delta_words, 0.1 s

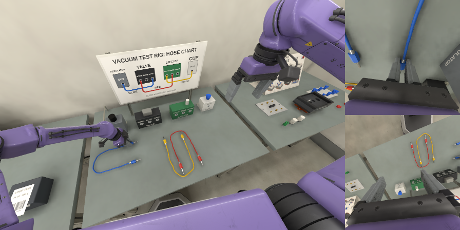R 241 262 304, 0 100 0, -98 0 -18, 94. L -272 678 329, 29 95 10, -33 0 94, 16. Base. Head -10 50. Camera 696, 0 77 64, 100 0 0

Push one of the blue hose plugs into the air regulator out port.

R right 0 L left 1 up 4 near 1 tipaway 0 close 16 B500500500 E500500
